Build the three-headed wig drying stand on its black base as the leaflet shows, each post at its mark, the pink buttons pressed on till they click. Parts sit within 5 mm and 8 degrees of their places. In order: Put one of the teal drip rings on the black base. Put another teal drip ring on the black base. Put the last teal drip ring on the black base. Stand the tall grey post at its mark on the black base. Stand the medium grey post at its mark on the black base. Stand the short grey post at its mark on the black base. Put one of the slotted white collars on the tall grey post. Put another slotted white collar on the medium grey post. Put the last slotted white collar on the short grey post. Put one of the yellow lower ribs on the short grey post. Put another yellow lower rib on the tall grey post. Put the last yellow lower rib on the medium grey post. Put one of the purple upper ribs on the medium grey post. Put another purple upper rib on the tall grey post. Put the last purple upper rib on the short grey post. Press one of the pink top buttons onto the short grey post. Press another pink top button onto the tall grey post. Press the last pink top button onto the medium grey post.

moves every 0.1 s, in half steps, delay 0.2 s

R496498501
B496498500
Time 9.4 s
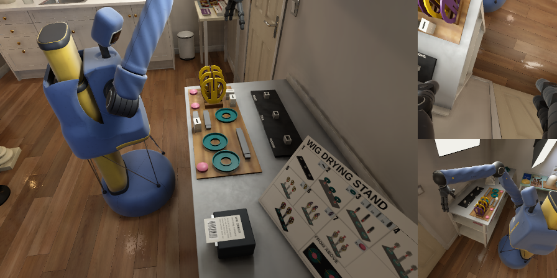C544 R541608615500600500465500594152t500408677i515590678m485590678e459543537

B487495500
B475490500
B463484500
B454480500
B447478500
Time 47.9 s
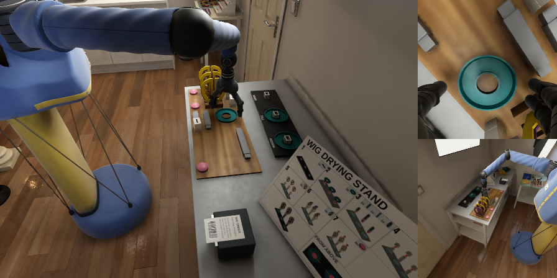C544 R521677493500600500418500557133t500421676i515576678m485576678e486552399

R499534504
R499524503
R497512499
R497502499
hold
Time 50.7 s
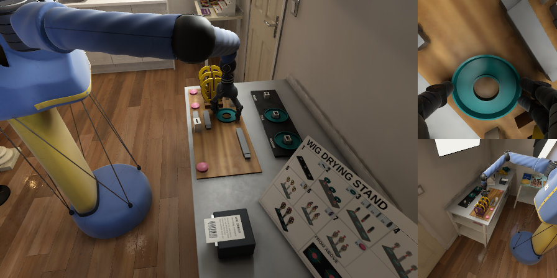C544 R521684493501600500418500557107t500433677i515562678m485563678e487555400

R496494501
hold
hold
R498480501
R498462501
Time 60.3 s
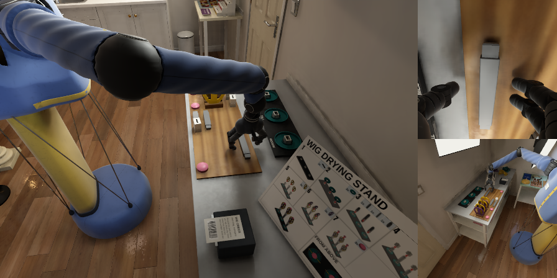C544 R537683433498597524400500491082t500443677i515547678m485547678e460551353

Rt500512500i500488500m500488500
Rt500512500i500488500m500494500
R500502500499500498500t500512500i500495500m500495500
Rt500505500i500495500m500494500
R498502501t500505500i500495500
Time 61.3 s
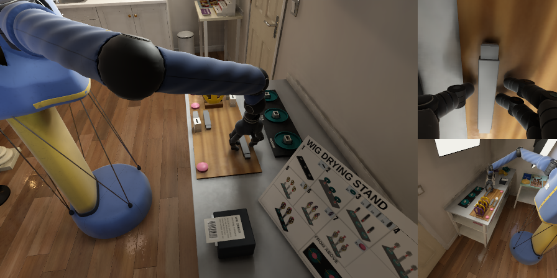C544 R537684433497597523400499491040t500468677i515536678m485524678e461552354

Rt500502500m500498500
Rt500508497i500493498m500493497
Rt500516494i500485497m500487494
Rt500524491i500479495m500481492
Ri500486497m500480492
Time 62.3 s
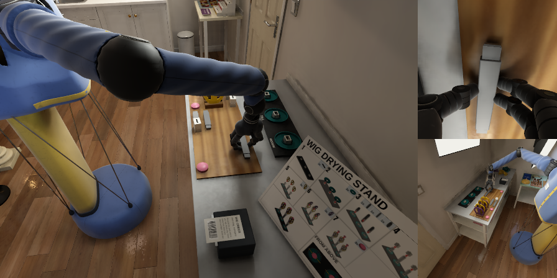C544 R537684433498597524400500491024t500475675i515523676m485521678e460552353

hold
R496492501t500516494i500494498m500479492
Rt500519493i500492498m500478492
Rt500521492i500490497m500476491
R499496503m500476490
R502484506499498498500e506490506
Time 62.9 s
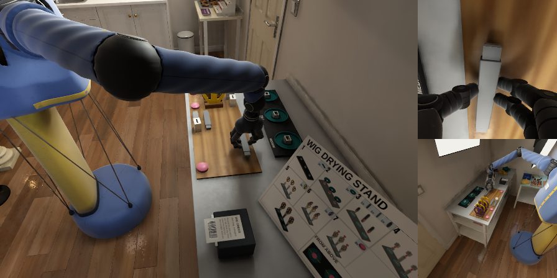C544 R537681433498597524400500491025t500475676i515523676m485521679e459551352

R506470511498496494500
R513460521498486486500
R518460530495476477500
R522460535494468468500
R522464535490464463500
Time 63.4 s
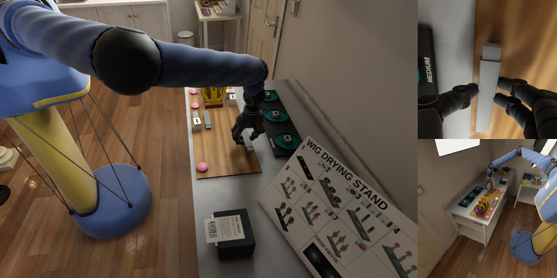C544 R540676436503597522402507483024t500475676i515523676m485521679e460548353

R522466535489462459500
R520468536486460458500e490510489
R521468537486460456500e490514489
R523468539484462457500e493512492
R525468538482464457500e499504498
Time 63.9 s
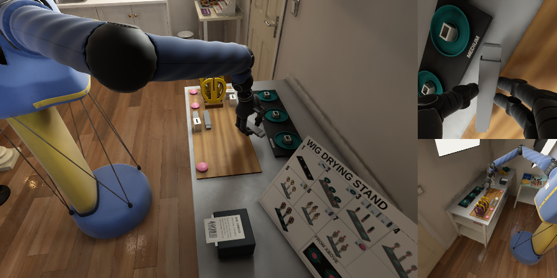C544 R547667445530594518421535449024t500475676i515523676m485521679e458546351

R524470541480466456500
R526472542477466455500
R529472543477468455500
R531472545474472454500
R529472545473474454500e514530512
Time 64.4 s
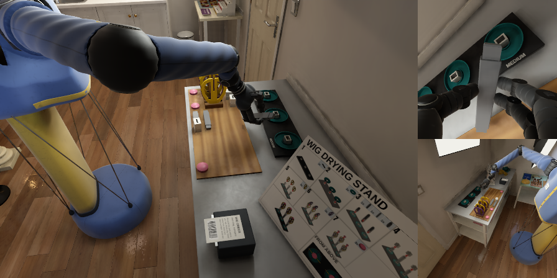C544 R556659456559579516460546421024t500475676i515523676m485521679e459546352

R532472548470476453500e521532519
R536472547468480454500
R540468552464484455500e535522543
R539470557462488455500e543528554
R541470560463494457500e551516574
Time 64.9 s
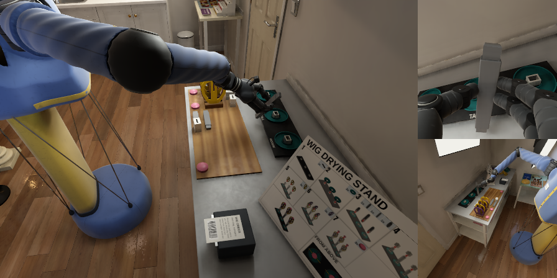C544 R565652467581557513493532406024t500475676i515523676m485521679e464550358

R542474558464498461500e563486597
R538478553471500469500e557482599
R534482548481502481500e544490583
R523496532491502490500e528500554
R512504519e517502534
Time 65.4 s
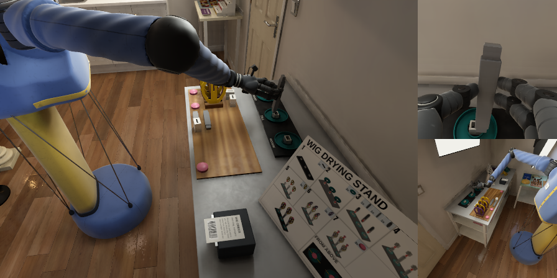C544 R578645482596529503504498400024t500475676i515523676m485521679e477551378

R502514506e509510522
R497512505t500518494i500492497m500477491e507508515
R499506503t500520492i500490496m500475490e504504507
Re502506506
Rm500476490
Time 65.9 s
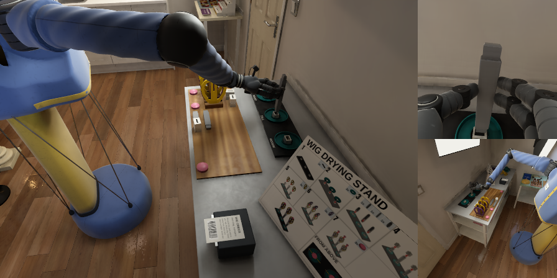C544 R581647486596526502503495400024t500475676i515523676m485521679e482551387

hold
hold
hold
R494502502499500498500
R492506502499498498500
R495508504499498498500
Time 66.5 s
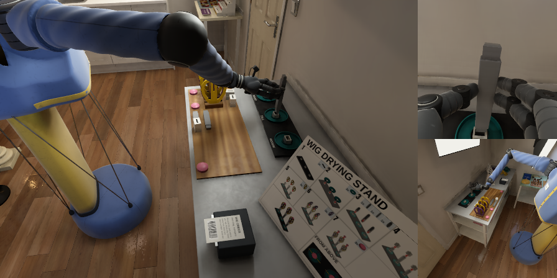C544 R581648486597526502503495400024t500475676i515523676m485521679e482551387

R497508503
R497508503
R496506499
hold
hold
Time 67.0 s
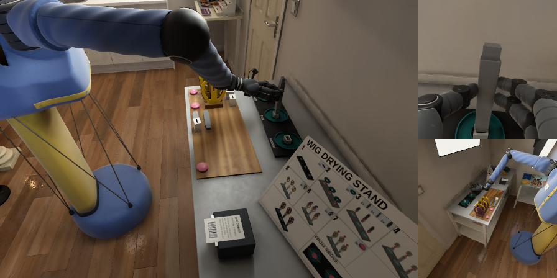C544 R580651487597525502504495400024t500475676i515523676m485521679e483550390

hold
R497506503
R499514503
R499514503498500501500
R499510503
R497506503
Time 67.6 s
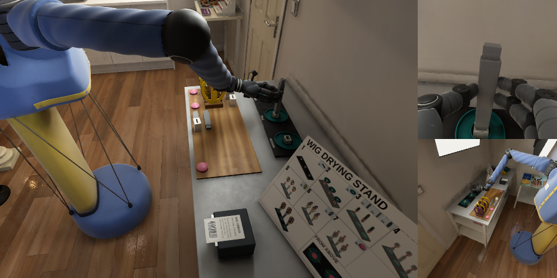C544 R580653486597525502504495400024t500475676i515523675m485521679e484551392

R497504503
hold
hold
Rt500510497i500495499m500487496
Rt500500501i500499500m500499500
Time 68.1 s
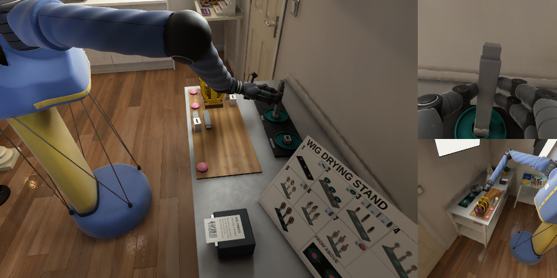C544 R580655487597525502504494400024t500475676i515523675m485521679e484552393

Rt500498500i500501500m500501500
R497498503t500498500i500503500m500503500
Rt500497499i500504500m500503500
R496494501t500492499i500509500m500512499
R485490499t500491500i500510501m500513499
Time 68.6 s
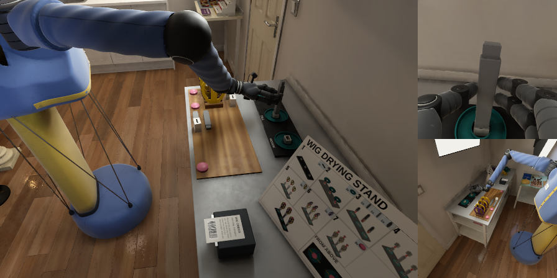C544 R580655487597526502504494400029t500472676i515524676m485523679e484552393

R472484498i500507501m500510499
R453478498502500499500i500503502m500504500
R439476499507500502500i500501501
R432486497532504509500e475520443
R433498494557508515500e462552414
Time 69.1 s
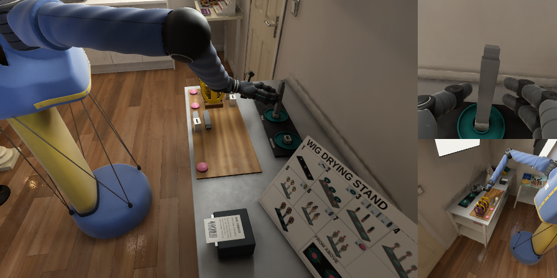C544 R577654487597526502504495400049t500464676i515534677m485535678e484550391

R441506492572510521500
R452504495577512523500
R459504496578516525500
R461502498576518528500e448552429
R463502497572520529500e454538441
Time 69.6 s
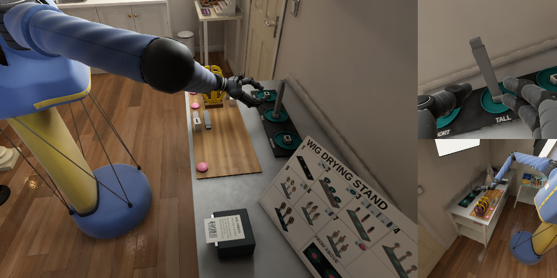C544 R559653486592537511493543410050t500463676i515535678m485536678e473562370

R463500497567522531500e461526452
R465502497563524532500e469516464
R468502498561526533500e476508472
R468504500557528534500
R466504498556530537500
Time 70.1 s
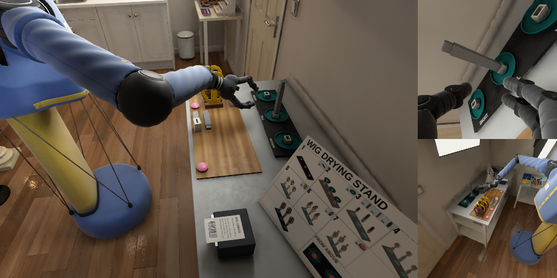C544 R549655485584550521462582458050t500463676i515535678m485536678e462571356

R466502498554532537500
R468502498552534538500
R468504498551538540500e492496490
R468504498551542542500e494492496
R466504500550544543500
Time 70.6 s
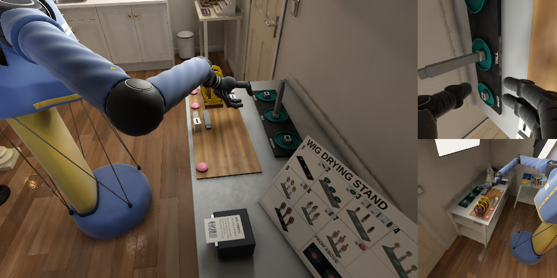C544 R541656485574561527434575511050t500463676i515535678m485536678e457573351

R465504501546546544500
R464504499545548547500
R465504501541552548500
R465504501539554548500
R465506503536558547500e507496508
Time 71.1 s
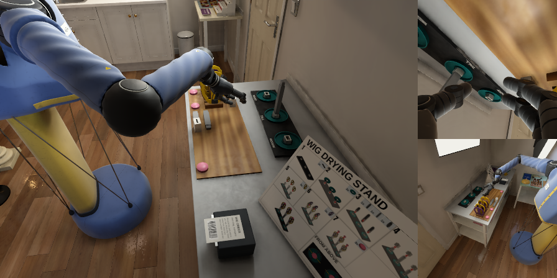C544 R531659484558575532432523569050t500463676i515535678m485536678e456573350

R464508499532560548500e508492506
R465506501531562549500
R464506499526562548500
R466504500524564547500
R466506500519566546500
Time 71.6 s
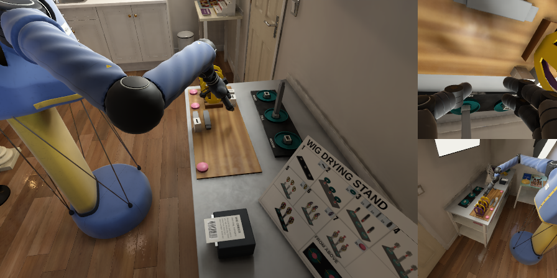C544 R522662484540585533479474594050t500463676i515535678m485536678e458572352

R465508503517568547500
R466506505515568546500e514498518
R465508501510568545500
R466508500506570544500
R466508498503572543500
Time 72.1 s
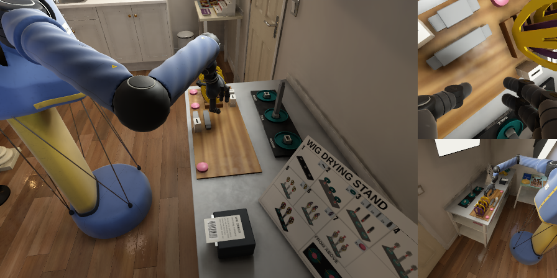C544 R512665483522593531550462578050t500463676i515535678m485536678e461573355

R466508498501570542500
R462510500499564536500
R460514500495554531500e508508510
R462518500497538522500e504506507
R468520500497520511500
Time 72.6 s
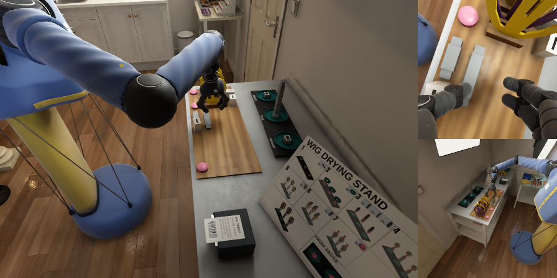C544 R503668483504596526595489528050t500463676i515535678m485536678e464575360

R479520500499508504500
R490516503
R496510501
R498504501
hold
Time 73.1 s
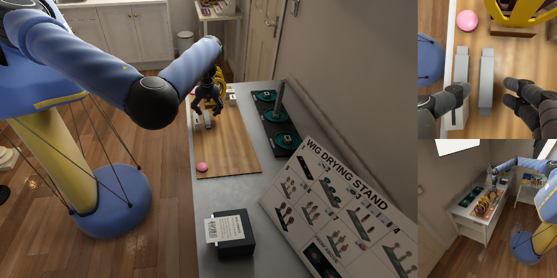C544 R496673483498597524600500509050t500463676i515535678m485536678e465577361

hold
R498504501t500502500i500498500m500497499
R498512501t500504500i500496500m500495499
R497514503t500504500i500496500m500495500
R497514503t500501500i500500501m500500501
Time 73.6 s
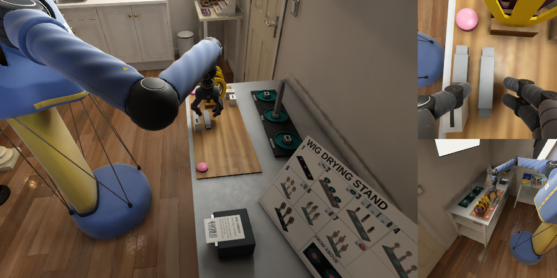C544 R497675482498597524600500509049t500463676i515535678m485535678e464578361

R497516503t500506498i500495499m500496499
R496518501t500502500i500498500m500498500
R496516501498498501500t500507499i500494499m500494499
R497516499t500499502i500500501m500500501
R498516501t500506499i500495499m500495499
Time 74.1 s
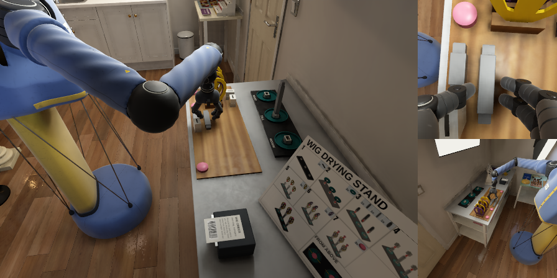C544 R496680483498597524600500509038t500470675i515530677m485530677e464580361

R496514501t500497501i500502501m500502501
R497506503
hold
Ri500501500
R498498501
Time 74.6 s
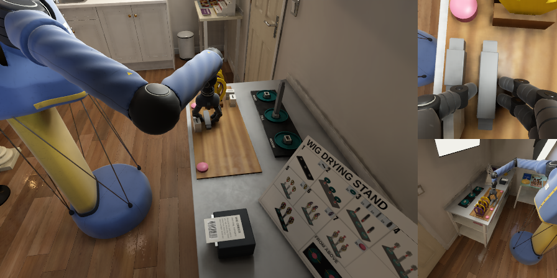C544 R496684483497597524599501510033t500472676i515528678m485527678e465582362

Rt500502500i500497500m500498500
Rt500505500i500495500m500496500
Ri500495500m500495500
Rt500505500i500494500m500495500
Rt500505500i500495500m500495500
Rt500501500i500499500m500499500
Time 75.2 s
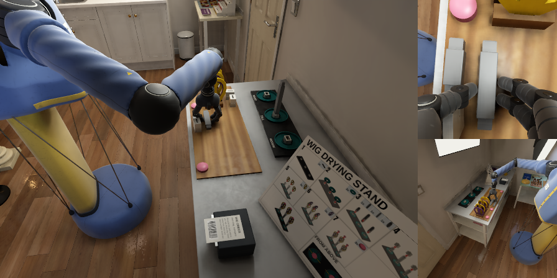C544 R496684483497597524599500510032t500472677i515526678m485526678e465582362

Rt500507497i500494498m500495498
Rt500516493i500487495m500488495
Rt500524489i500481492m500481493
Rt500523491
hold
R498494501
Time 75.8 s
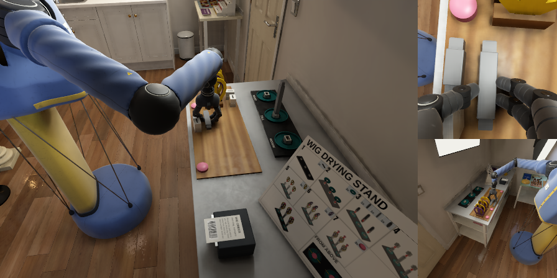C544 R496684483497597524599500510025t500476676i515523678m485523677e465582362

R498490501
R498486501
R496484501
R498486501
R498492501
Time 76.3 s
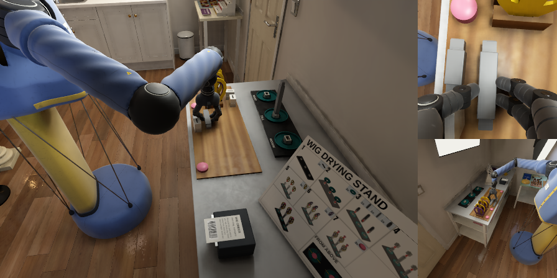C544 R496683483497597524599500510024t500476676i515523678m485523677e465582362

hold
hold
R511488494501500497500
R525478488503496495500
R539474479505488490500
R550474473509480482500e473480461
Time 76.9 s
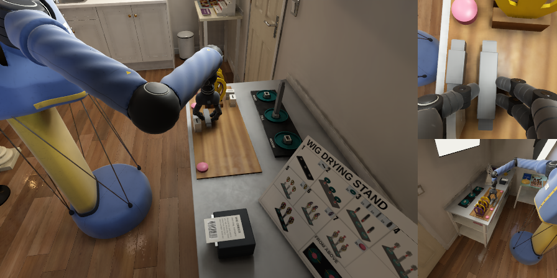C544 R497682482497597524599500510024t500476676i515523678m485523677e464581361

R555474469514470470500
R555474469515464462500
R555474469513462456500
R555474469509464451500
R557474469504466448500
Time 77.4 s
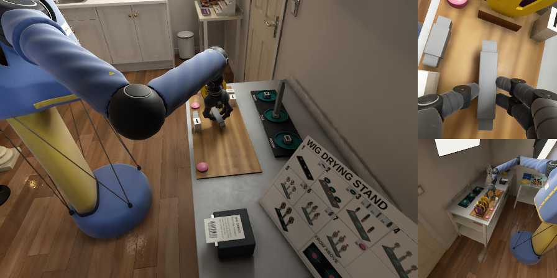C544 R511675475511594533593478531024t500476676i515523678m485523677e456576351

R555478470500468448500
R555478470497470446500
R555480468493472446500
R557478467488476445500
R557480469484480444500e469494476
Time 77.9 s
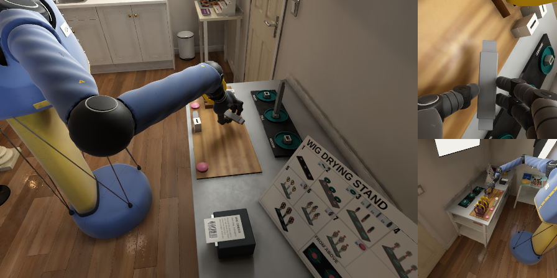C544 R526669468536583542565445553024t500476676i515522678m485523677e443574337

R560480470480482444500
R560478470476486445500
R557480469470490447500
R557480469466492448500
R560482470464496448500
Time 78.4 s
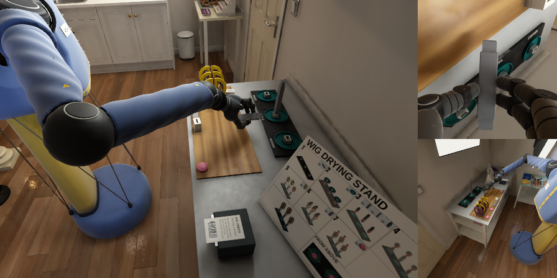C544 R545664458566563540517435574024t500476676i515522678m485523677e436574332

R560482470461500452500
R558482473458504455500
R558480473455506458500
R560480472454510462500e534532535
R564482471458512467500e541530541
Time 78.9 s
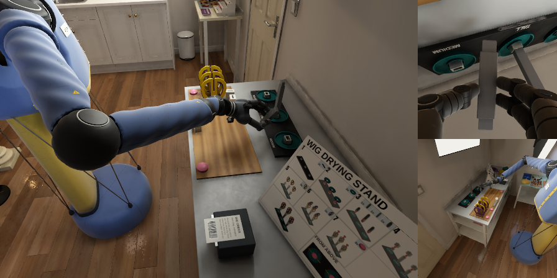C544 R562659449587542525491464593024t500476676i515522678m485523677e438579334

R561486474469510476500e535524537
R553490476481506485500
R534498483491504490500
R518508492
R506514498
